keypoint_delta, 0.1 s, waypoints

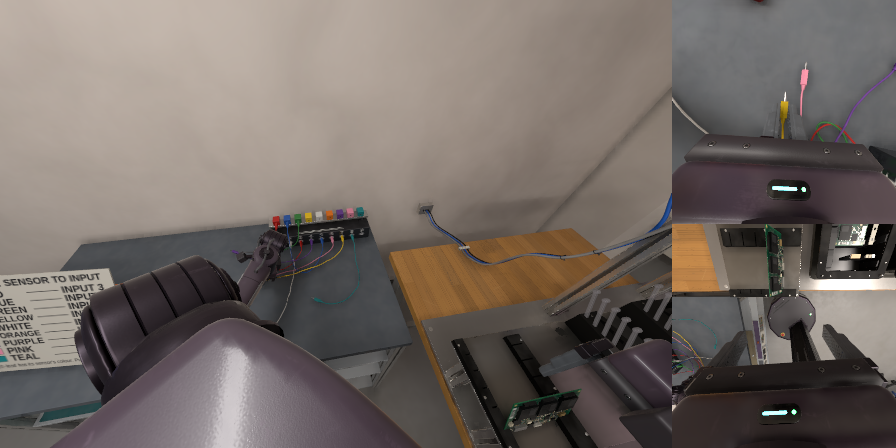R 299 344 14, 0 100 0, 24 0 -97, 110. L -273 726 430, -38 92 -10, -31 -3 95, 11. Base. Head 42 45. Camera 1591, 0 71 70, 100 0 0

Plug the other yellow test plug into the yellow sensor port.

R500500499500500500501500500 L513475502494495504483495523 B500500500 E498500
